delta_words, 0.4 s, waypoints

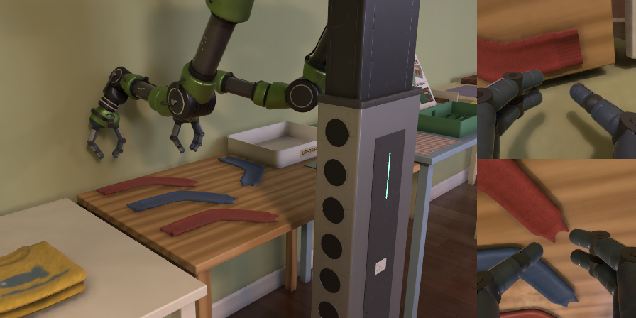R -175 466 1569, 0 100 0, 80 0 60, 26, tips 0 -22 145, 12 21 146, -12 21 146. L -424 465 1511, 0 100 0, -92 0 -39, 26, tips 0 22 145, 12 -21 146, -12 -21 146. Base. Camera 589, 0 31 95, 100 1 0

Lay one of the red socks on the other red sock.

R left 13 down 108 near 16 ccw 1 open 1t500500500i500500500m500500500 L left 10 down 109 near 23 ccw 1 open 1t500500501i500499500m500499500 B500500500
